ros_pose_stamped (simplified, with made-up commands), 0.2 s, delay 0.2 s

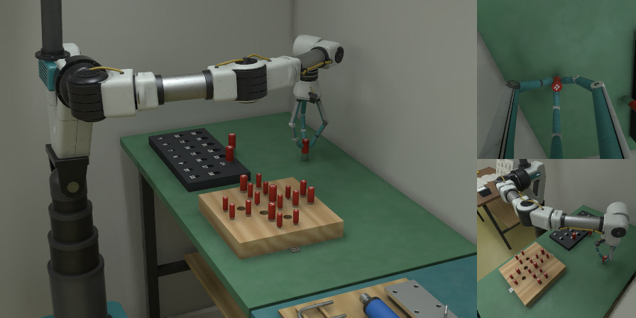R 710 -83 919, 0 0 -100, -69 73 0, 19, tips 0 -15 200, 15 8 200, -14 8 200. Base. Camera -356 -1986 1819, 37 84 -40, 91 -41 0
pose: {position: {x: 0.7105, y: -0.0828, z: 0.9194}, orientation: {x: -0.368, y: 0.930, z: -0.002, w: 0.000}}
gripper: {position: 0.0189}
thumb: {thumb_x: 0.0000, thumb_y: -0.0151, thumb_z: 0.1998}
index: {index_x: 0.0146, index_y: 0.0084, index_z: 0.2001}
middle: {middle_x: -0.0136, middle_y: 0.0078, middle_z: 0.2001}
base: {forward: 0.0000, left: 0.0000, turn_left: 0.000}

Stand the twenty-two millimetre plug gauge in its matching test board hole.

pose: {position: {x: 0.7095, y: -0.0842, z: 0.9581}, orientation: {x: -0.368, y: 0.930, z: -0.002, w: 0.000}}
gripper: {position: 0.0017}
thumb: {thumb_x: 0.0000, thumb_y: -0.0035, thumb_z: 0.1952}
index: {index_x: -0.0024, index_y: -0.0010, index_z: 0.1933}
middle: {middle_x: 0.0037, middle_y: -0.0018, middle_z: 0.1929}
base: {forward: 0.0000, left: 0.0001, turn_left: 0.000}
